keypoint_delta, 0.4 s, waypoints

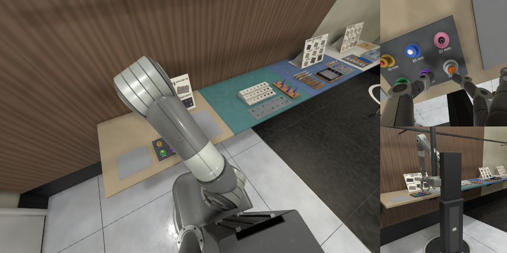R -76 801 429, 4 100 0, 100 -4 8, 41, tips 0 -33 176, 30 125 157, 0 31 178, -30 124 157. Base. Camera 870, 0 82 57, 100 0 0

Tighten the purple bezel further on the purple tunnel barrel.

R452516477507499514496499482t500501500i500500500m500500500r500500500 B500500500
